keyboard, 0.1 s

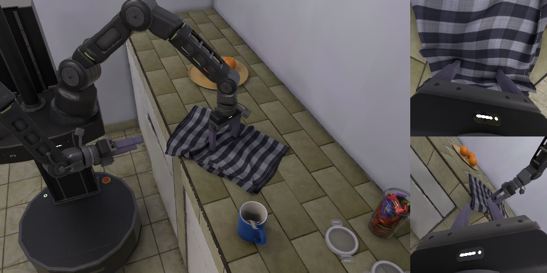R -221 806 793, 76 25 59, 48 -84 -27, 46. L 89 865 874, 1 100 0, -78 0 -63, 100. Camera 879, 2 70 72, 100 -2 0

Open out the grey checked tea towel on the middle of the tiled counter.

L> a11 w2 e4
